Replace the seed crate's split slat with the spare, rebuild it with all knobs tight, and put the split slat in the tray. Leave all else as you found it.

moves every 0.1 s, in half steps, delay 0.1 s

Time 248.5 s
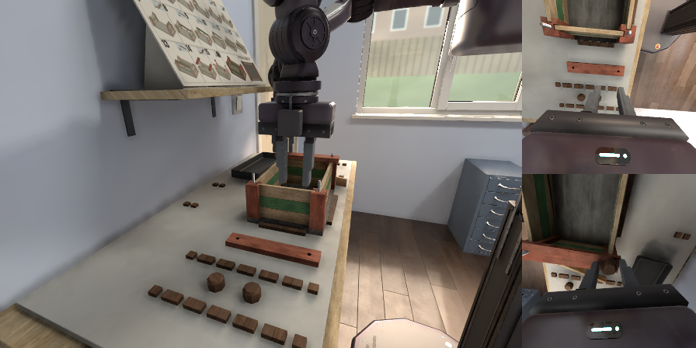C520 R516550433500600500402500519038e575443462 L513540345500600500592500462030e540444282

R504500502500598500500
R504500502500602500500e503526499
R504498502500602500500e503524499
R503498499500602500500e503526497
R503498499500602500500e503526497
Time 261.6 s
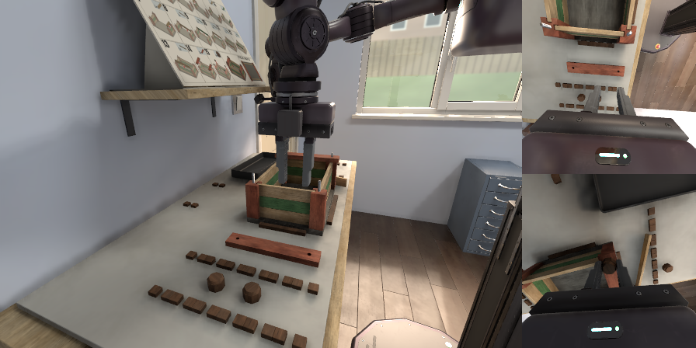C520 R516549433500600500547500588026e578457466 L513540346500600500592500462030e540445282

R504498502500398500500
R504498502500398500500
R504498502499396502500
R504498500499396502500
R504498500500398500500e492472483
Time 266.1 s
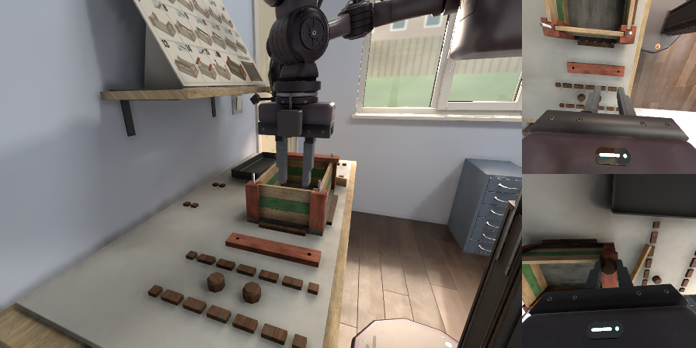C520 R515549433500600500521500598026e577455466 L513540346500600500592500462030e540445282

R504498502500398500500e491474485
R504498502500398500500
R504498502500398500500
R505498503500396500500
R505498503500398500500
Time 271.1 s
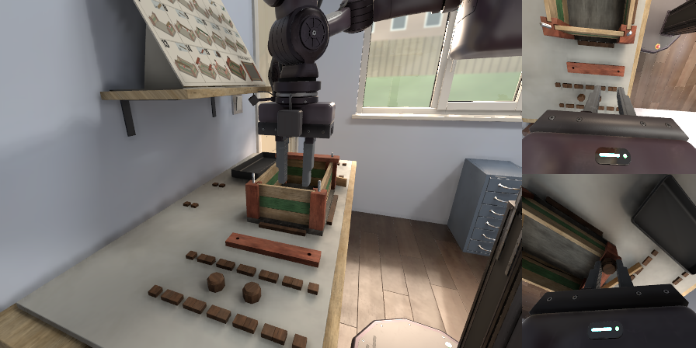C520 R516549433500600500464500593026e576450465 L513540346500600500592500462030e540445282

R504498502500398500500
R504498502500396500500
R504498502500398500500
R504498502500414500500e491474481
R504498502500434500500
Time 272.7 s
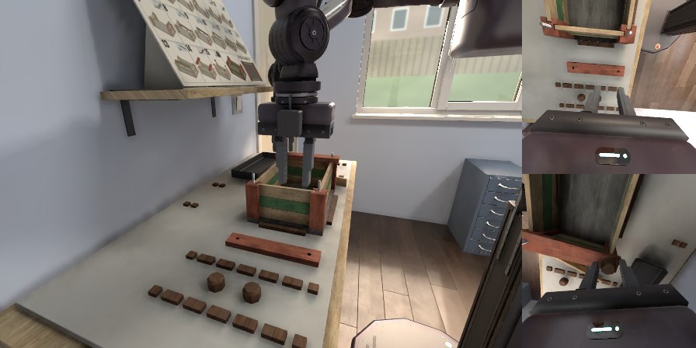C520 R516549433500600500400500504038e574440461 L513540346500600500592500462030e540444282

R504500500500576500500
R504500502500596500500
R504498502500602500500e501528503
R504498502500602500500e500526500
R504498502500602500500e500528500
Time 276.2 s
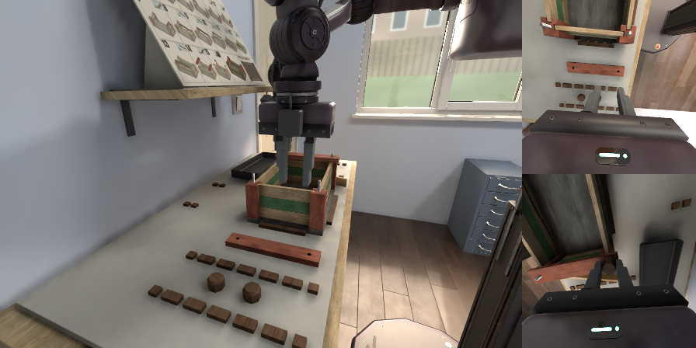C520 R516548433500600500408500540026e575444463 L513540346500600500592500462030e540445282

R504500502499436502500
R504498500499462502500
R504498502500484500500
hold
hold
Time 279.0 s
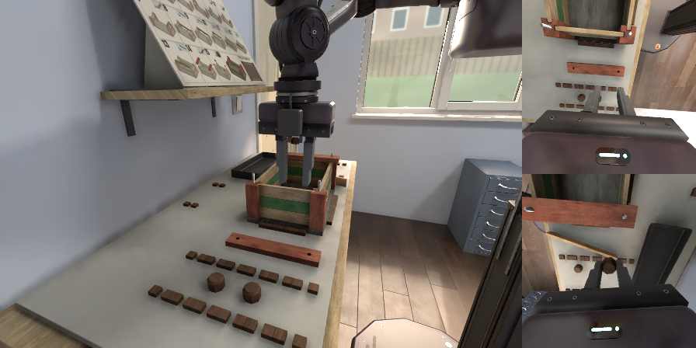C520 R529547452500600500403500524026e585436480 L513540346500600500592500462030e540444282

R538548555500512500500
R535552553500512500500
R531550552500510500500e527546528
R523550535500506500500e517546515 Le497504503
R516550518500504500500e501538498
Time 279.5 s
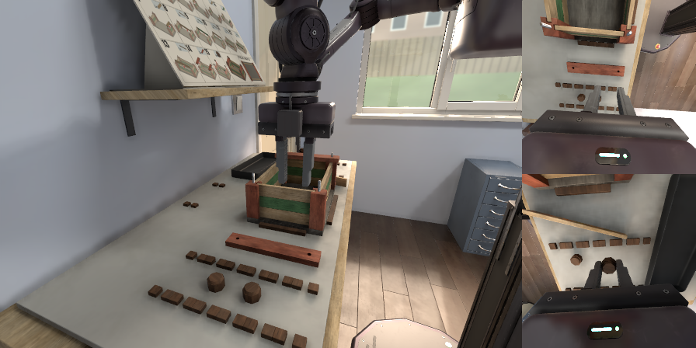C520 R538561467500600500407500536026e593445489 L513540346500600500592500462030e540445281

R504548506
R503550499
R501534498
R503520499
R504510502
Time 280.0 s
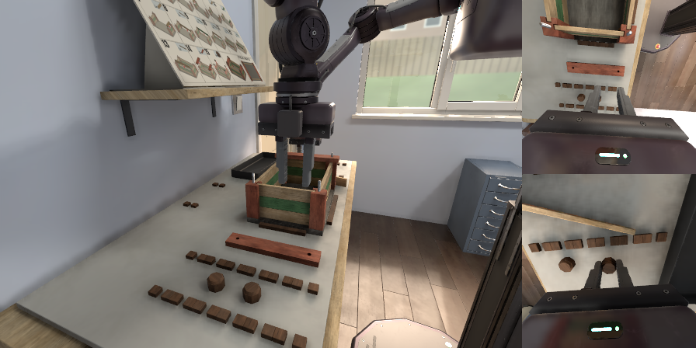C520 R540574469501600500407501537026e592454488 L513540345500600500592500462030e540444282

hold
hold
hold
hold
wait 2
R503498499
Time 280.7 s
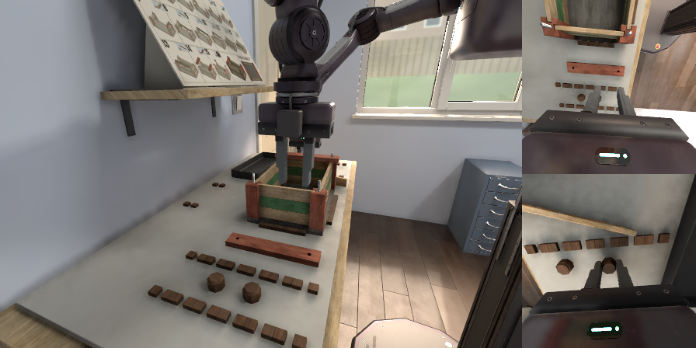C520 R540575469500600500407500537026e592455487 L513540346500600500592500462030e540444282

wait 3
R502500501
R502502501
R504502502
R504504502
R504504502
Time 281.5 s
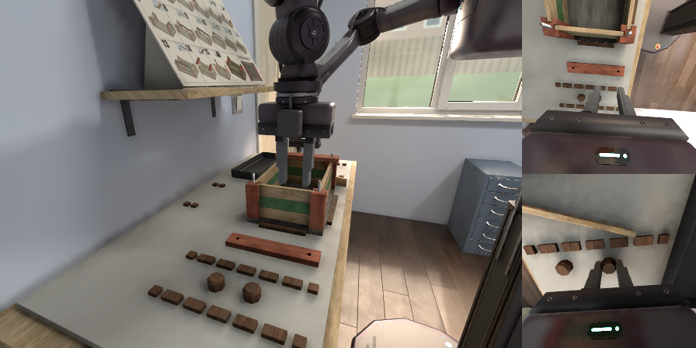C520 R540576469500600500407500537026e592455487 L513540346500600500592500462030e540444282

R503504499
R502502501
R502502501
R502502501
R502504501
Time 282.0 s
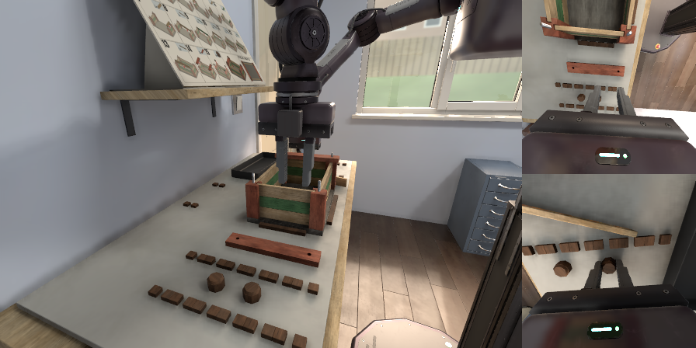C520 R540577469501600500407500537026e592456487 L513540346500600500592500462030e540444282

hold
R502498501
hold
hold
R504498500
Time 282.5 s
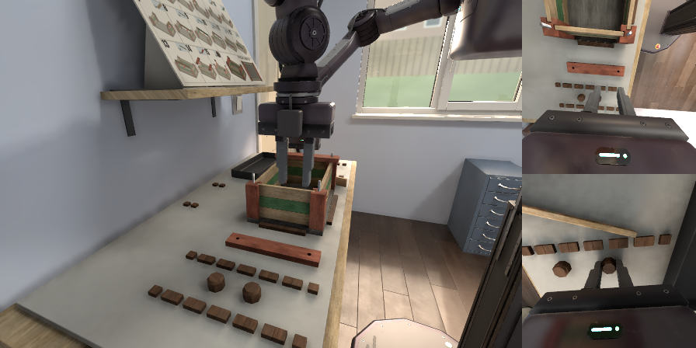C520 R539577469501600500407500537026e592456486 L513540346500600500592500462030e540445282

hold
hold
R502498501499500502524
R502500501
hold
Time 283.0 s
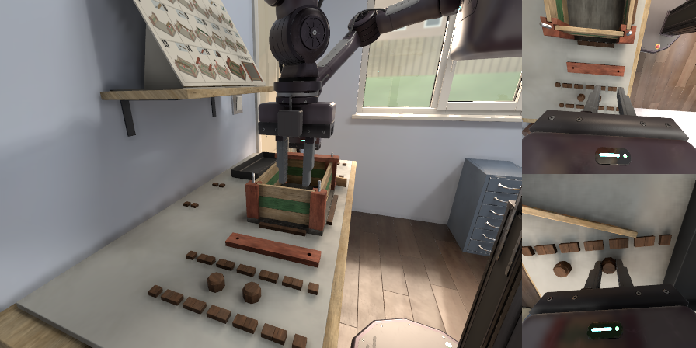C520 R539577469500600500407500537026e592456487 L513540345500600500592500462030e540444282

hold
hold
hold
hold
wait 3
R502490501 Le492488507
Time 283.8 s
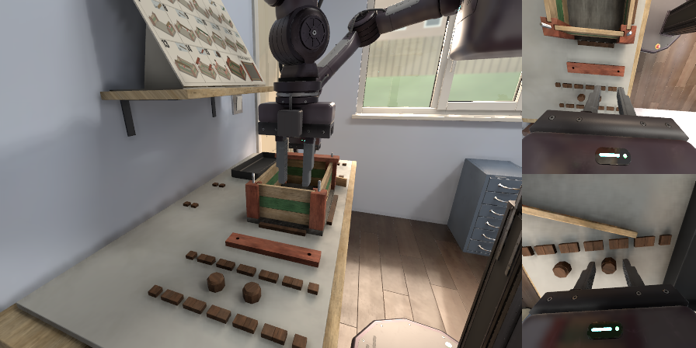C520 R539577469500600500407500537050e592456487 L513540346500600500592500462030e540444282

R502480501e501494498
R503466499e509494509
R504458500500502500500
R502452496500508500500
R502456492500516500500
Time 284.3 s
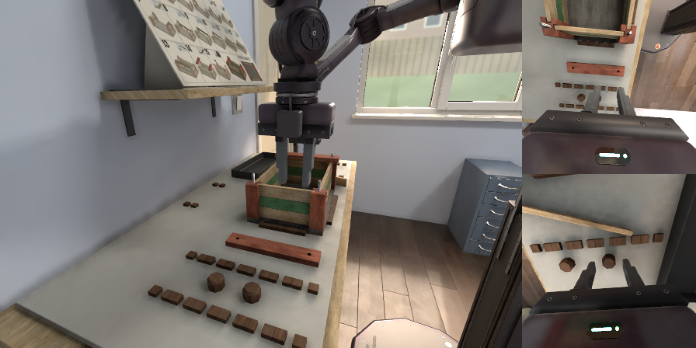C520 R539571469500600500407500538050e594453489 L513540346500600500592500462030e540442282

R503464484500524500500
R505470480500532500500
R504474478500536500500
R502476477500536500500
R503478475500536500500
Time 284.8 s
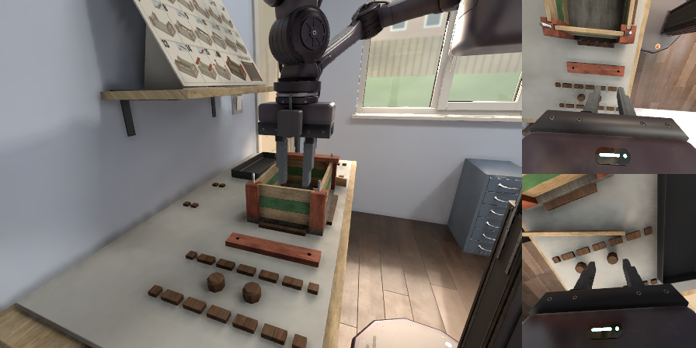C520 R539561464499600500420500560050e596451491 L513540346500600500592500462030e540442282

R502478477500536500500
R502476477500536500500
R502474477500536500500e492494494
R503474475498534499500
R501474474498534499500
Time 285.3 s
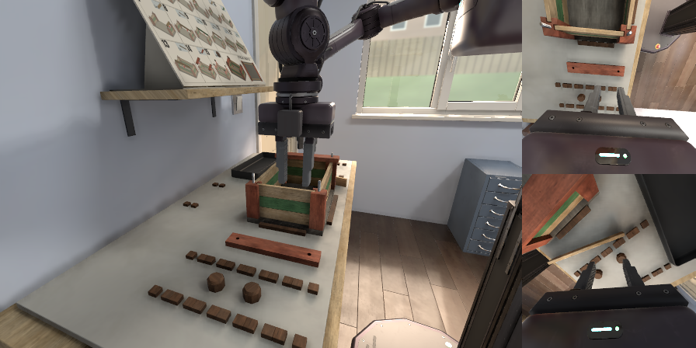C520 R539555458500600500445499584050e596450491 L513540346500600500592500462030e540443282

R500476476500536500500e487492490
R501476474500536500500e485490489
R501476474500536500500
R498478471500536500500
R497486463500536500500
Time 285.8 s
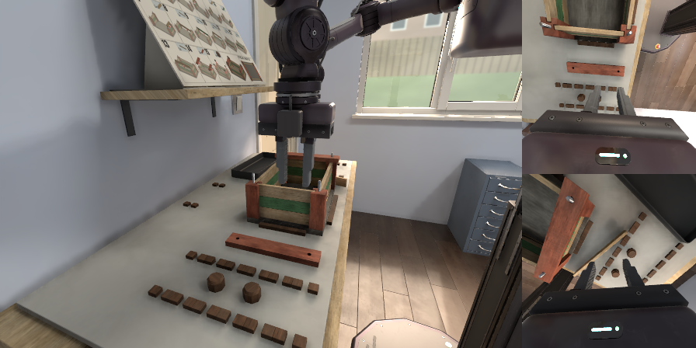C520 R538548450500600500476500597050e594449489 L513540345500600500592500462030e540443282

R494492455500536500500
R492496450500536500500
R491498447500536500500
R491500447500536500500
R489500448500536500500
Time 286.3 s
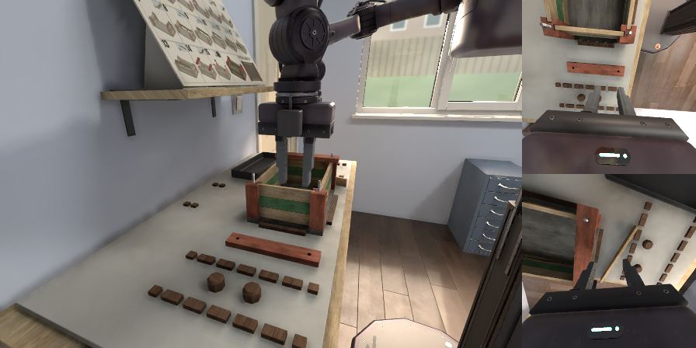C520 R536546438500600500511500599050e588452483 L513540346500600500592500462030e540443282

R493502453500532500500
R493506462499524502500
R497514477499516502500e489508477
R503520488
R504522500500502500500
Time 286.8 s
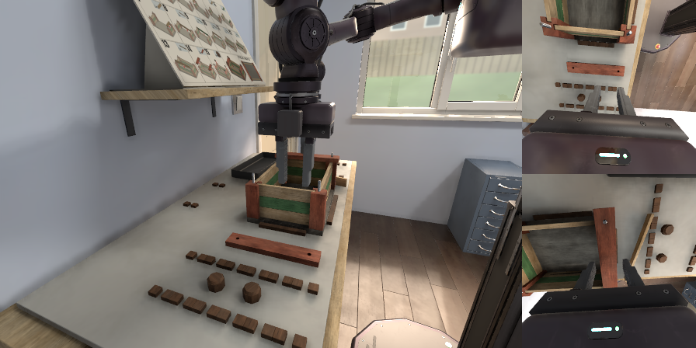C520 R533548426500600500537500593050e583456475 L513540345500600500592500462030e540443282

R505520503
R502514501
R503508499
hold
R504500502
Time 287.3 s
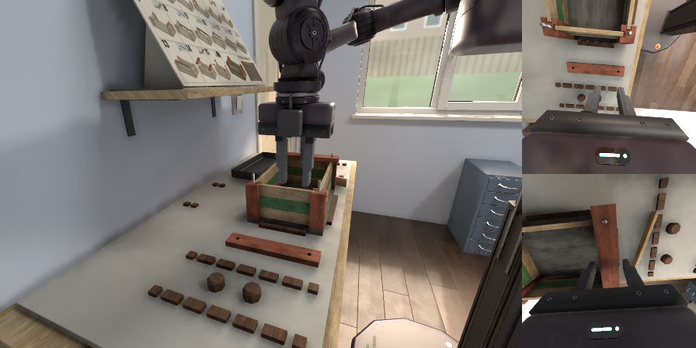C520 R533553426500600500538500593050e583458474 L513540346500600500592500462030e539442282

hold
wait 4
R504498502500500500460
R504498502500500500460
R504498502500500500460
hold
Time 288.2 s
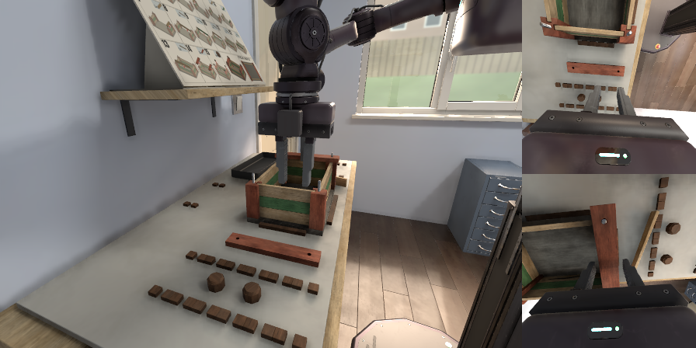C520 R533553426500600500538499593050e583458474 L513540346500600500592500462030e539442282

R502498501499500502461
hold
R504500500500500500500
R504500500
hold
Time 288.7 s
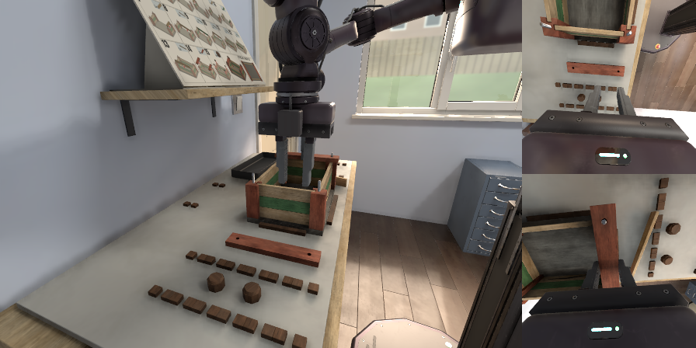C520 R533553426500600500538500593033e583458474 L513540346500600500592500462030e539442282

hold
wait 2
R504496502
R504492502
R504490502
R502490501
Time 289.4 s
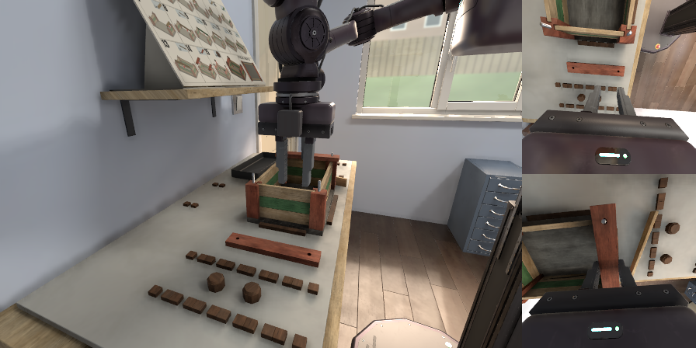C520 R533552426500600500538500593033e583458474 L513540346500600500592500462030e539442282

R502490501
R502488501
R504488502
R504490502
R502490501
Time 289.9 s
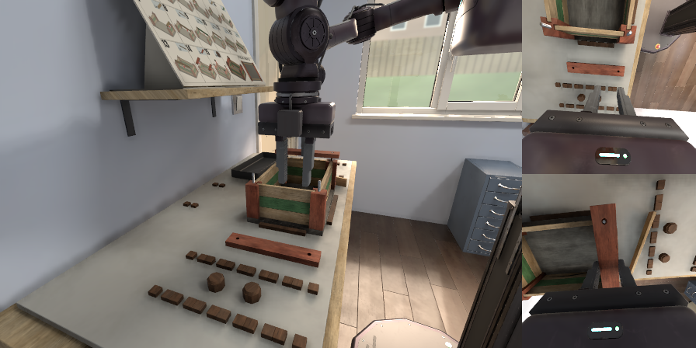C520 R533550426500600500538500593033e583457475 L513540346500600500592500462030e539442282

R502488501
R503488499
R504490502
R504490502
R504490502
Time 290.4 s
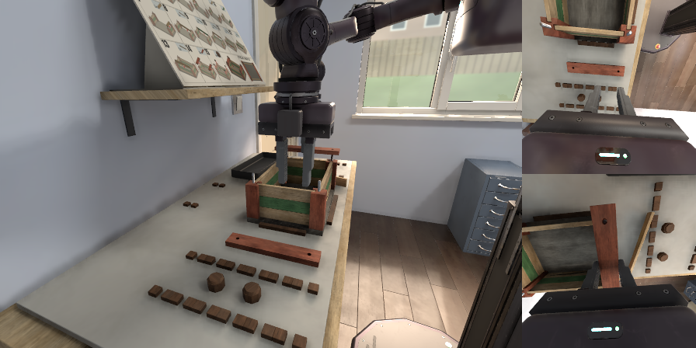C520 R533547426500600500538500593033e583456475 L513540346500600500592500462030e539442282

R504492502
hold
hold
hold
R507498510
R512498521
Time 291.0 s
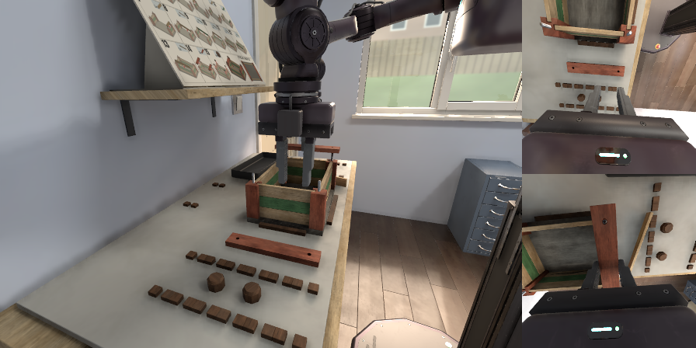C520 R533546426500600500538500593033e583455475 L513540346500600500592500462030e539442282

R518496537
R525494551
R530500564e533490544
R531508572e537492544
R533518577e542500543
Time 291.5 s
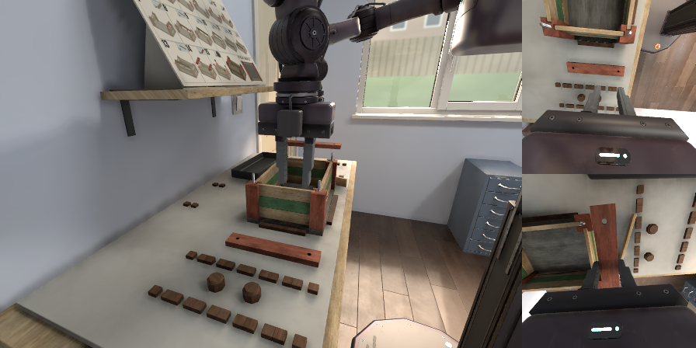C520 R538546437500600500538500593033e589454484 L513540346500600500592500462030e539442282

R535526578e547504541
R536528578e548506540
R536530580e548504535
R537530581e547506531
R537532583e547504528
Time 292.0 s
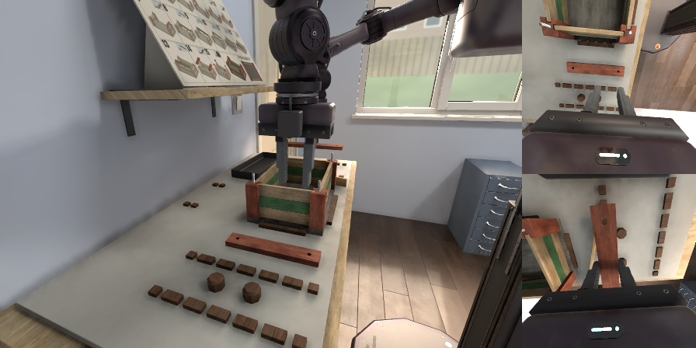C520 R546553459500600500537500593033e603455496 L513540346500600500592500462030e540443282

R535536576e540506523
R530536564
R517540543
R510550522
R504552506
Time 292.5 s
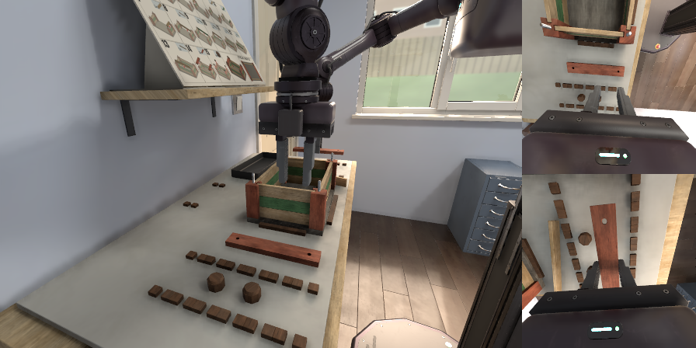C520 R554563477500600500537500593033e613457502 L514540346500600500592500462030e540443282

R503548499
R503538499
R504524502
R504512502
hold
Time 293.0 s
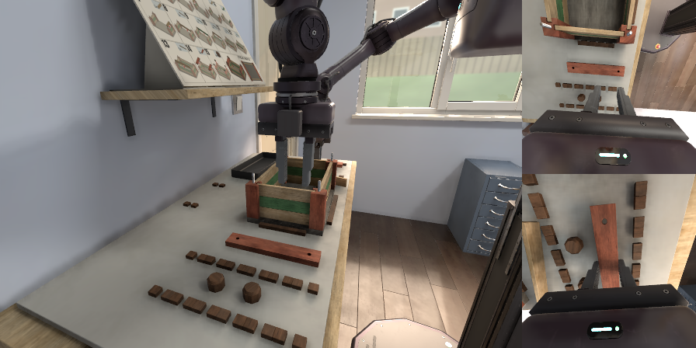C520 R554575478500600500538500593033e612463499 L513540346500600500592500462030e540443282

hold
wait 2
R503500499
R503502499
R503504499
R504504502
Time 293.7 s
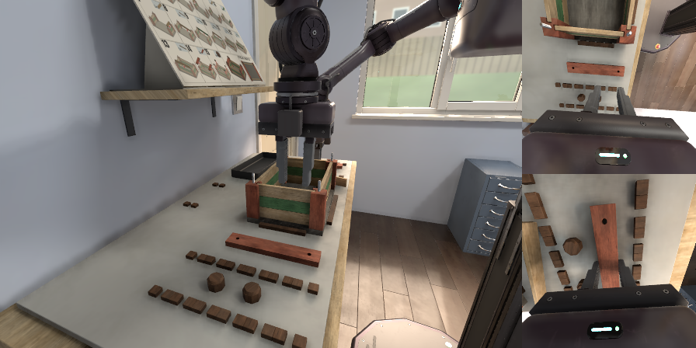C520 R554576478500600500538500593033e611463499 L513540346500600500592500462030e540443282

R504504502
hold
R503502499
R504504500
R504504502
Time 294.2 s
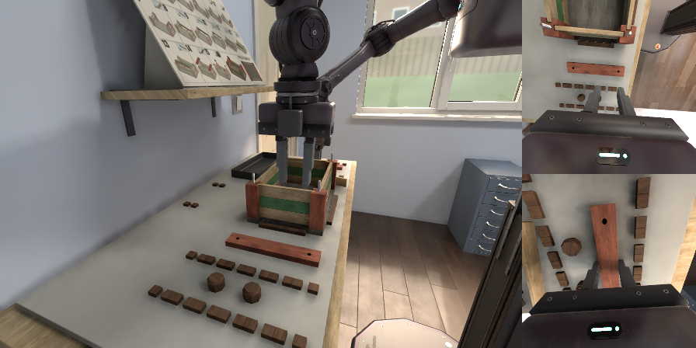C520 R554578478500600500538500593033e611464499 L513540346500600500592500462030e540443282

R502498501
hold
hold
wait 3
R504498500500500500515
hold
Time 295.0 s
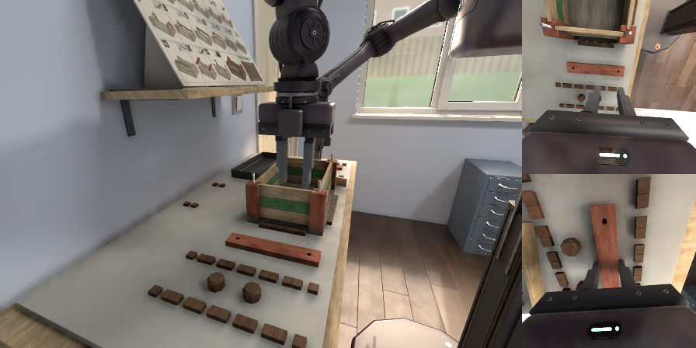C520 R554578478500600500538500593033e611464498 L513540346500600500592500462030e540443282

hold
R502500501
hold
hold
hold
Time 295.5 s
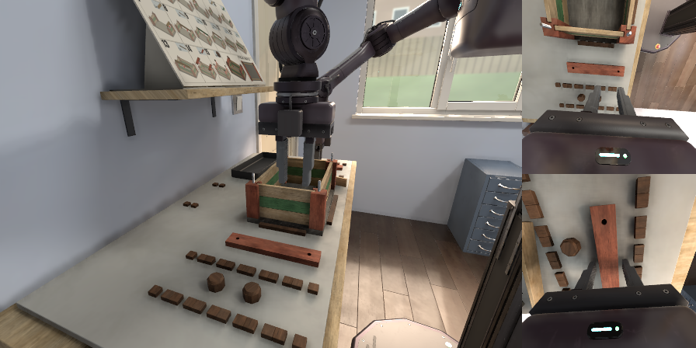C520 R554578478500600500538500593048e611464498 L513540346500600500592500462030e540443282

hold
R502490501
R502478501
R503462499
R503452497500498500478
R503454495500490500500
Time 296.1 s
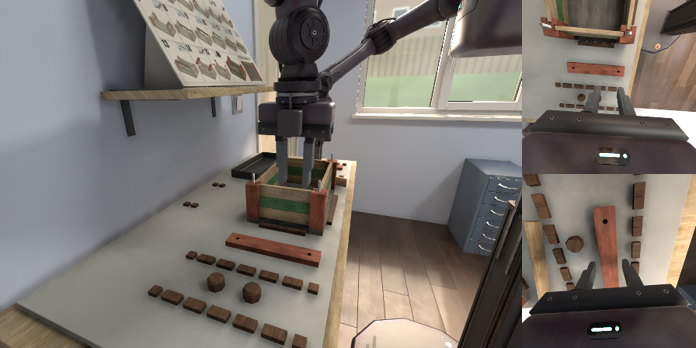C520 R554572478500600500537500593048e612462500 L513540346500600500592500462030e540443282

R502462490500484500500
R502472486500476500500
R503480484500468500500
R505482480500466500500
R506482478500466500500e488484497
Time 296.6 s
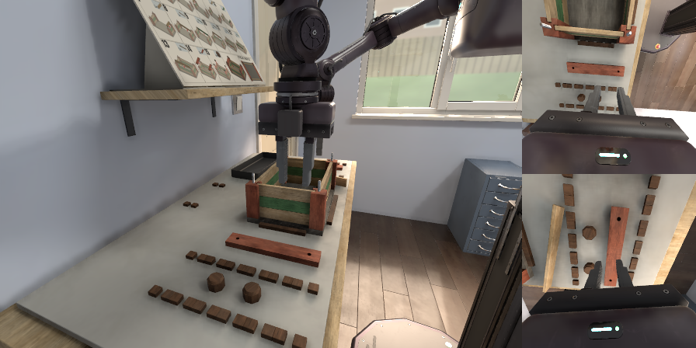C520 R555564475500600500516500599026e613458501 L513540346500600500592500462030e540443282

R506484478500466500500e486484496
R504484478500466500500e486486496
R505484476500466500500
R504482478500466500500
R506484478500466500500
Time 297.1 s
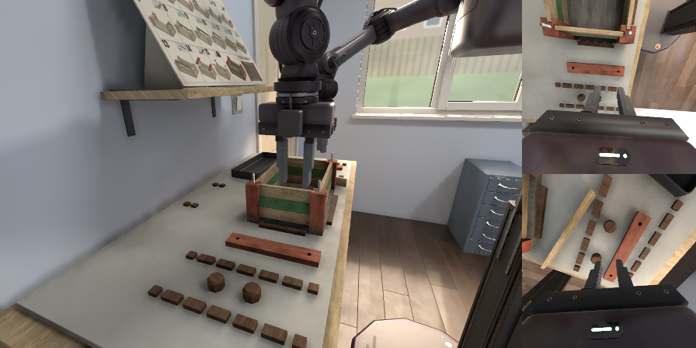C520 R555559468500600501483499599026e611453501 L513540346500600500592500462030e540443282

R506484478498466499500
R505482480500466500500
R505482480500466500500
R503482479500466500500
R504482478500466500500
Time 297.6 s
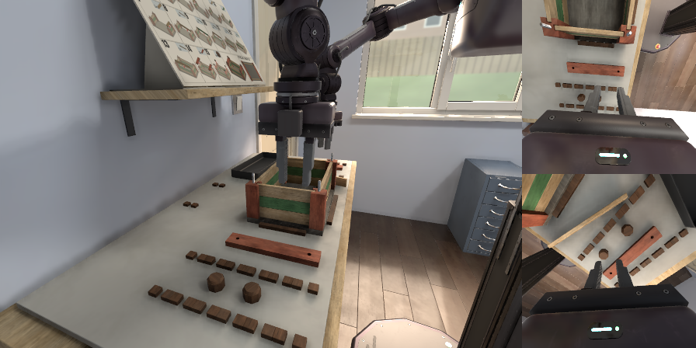C520 R556555463500600500452500588026e609451500 L513540346500600500592500462030e540443282

R506484478500466500500e485484493
R505484480500466500500e485482493
R504484482500466500500
R506484478500466500500
R506482478500466500500
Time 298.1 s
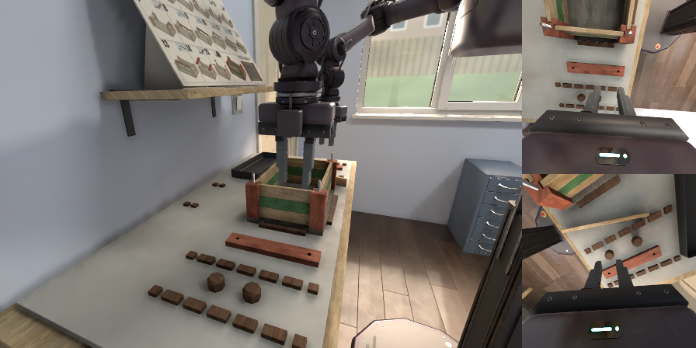C520 R556550457500600500426500567026e606447499 L513540346500600500592500462030e540443282

R505482480500466500500
R507484481498466499500
R506484483500470500500
R504488486500478500500
R502492490500486500500
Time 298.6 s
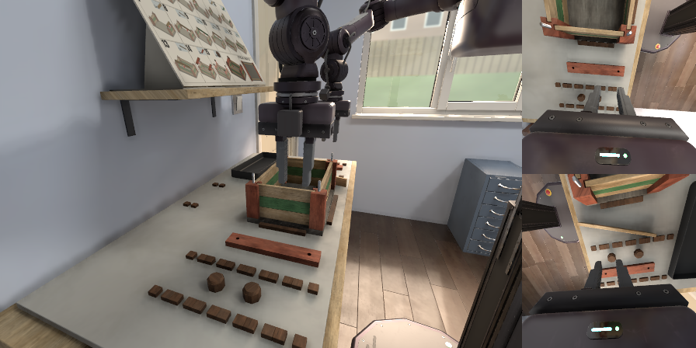C520 R557546451500600501409500542026e604444498 L513540346500600500592500462030e540443282

hold
R502498501499498502500
hold
hold
L510498511500500500496
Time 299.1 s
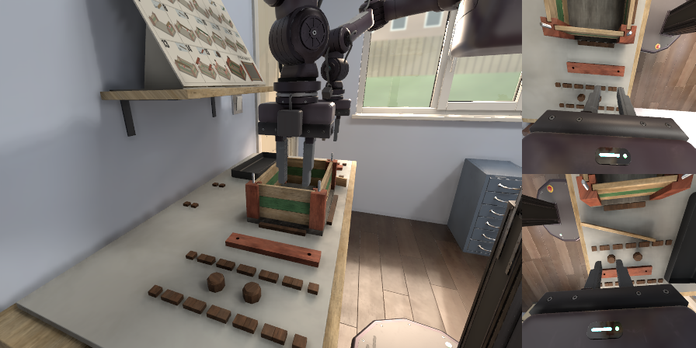C520 R557545450500600500407500537026e603443497 L513540346500600500592500462030e540443282

L518500524
L530502545
L541502563500500500506
R504500502 L546502572
L549502575
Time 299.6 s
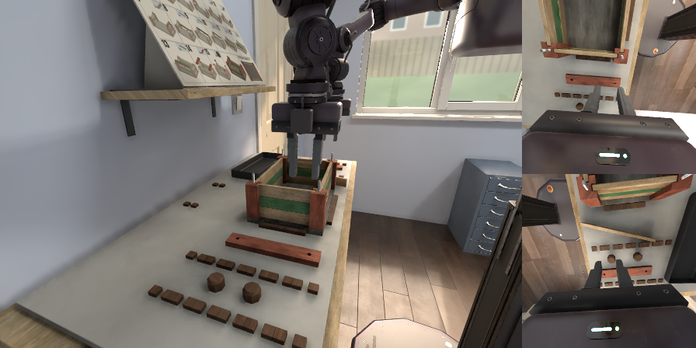C520 R557545450500600500407500538026e603443497 L520541357500600500593500462030e535443288

L550504574
L550504574e459502576
Re495494496 L547508570
L543510568
L538514561
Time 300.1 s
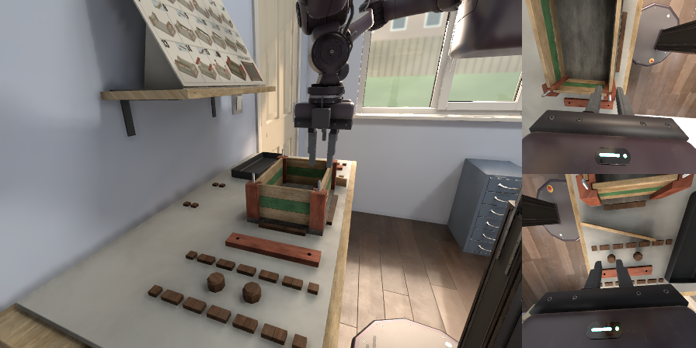C520 R557545450500600500407499538026e603443497 L533543377500600500592500462026e524445307

L531516556
L527516552
L525518547
L516520532
L510522516
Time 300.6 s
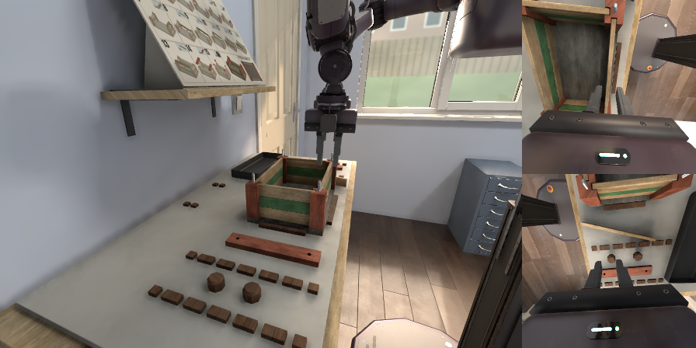C520 R557546450500600500407500538026e603442497 L540548391500600500592500462026e519450325

L506524505
L503526499
L502526496
L501522498
L503516499
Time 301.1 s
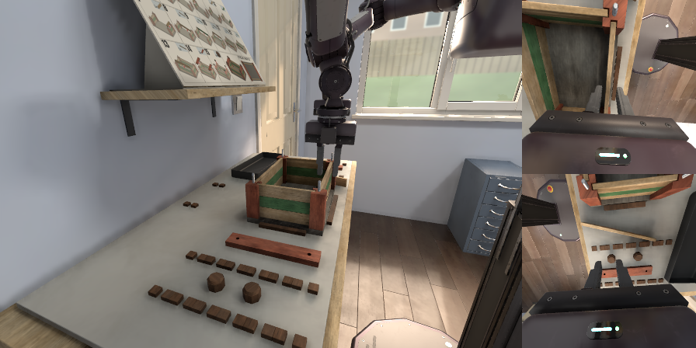C520 R557545450500600500407500538026e603442497 L541555392500600500592500462026e519454329

L503510499
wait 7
L501500498
hold
hold
hold
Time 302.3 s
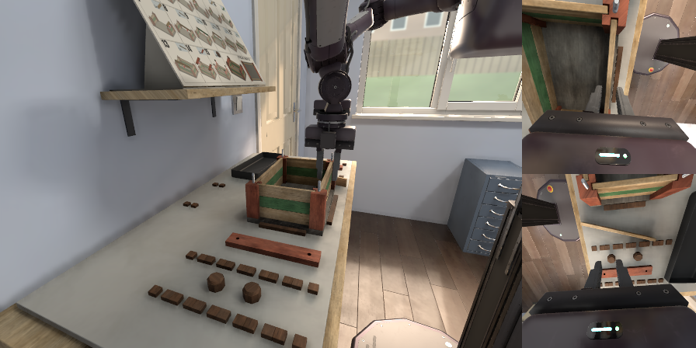C520 R557545450500600500407500538026e603442497 L541557392500600500592500462026e520456329

L501504498
L500508500
L502506501
L502504501
hold
hold
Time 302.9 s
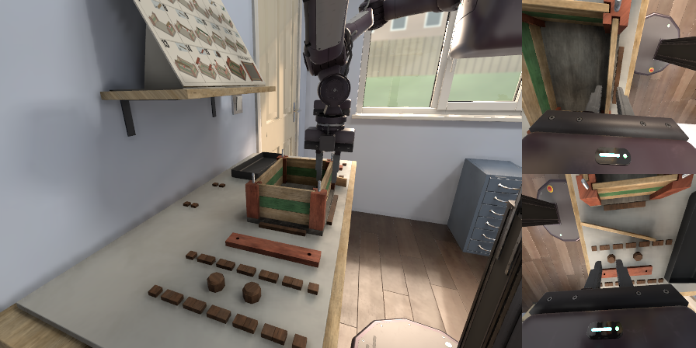C520 R557546450500600500407500538026e603442497 L540559393500600500593500462026e520457329

L503500499500500500474
hold
hold
hold
hold
hold
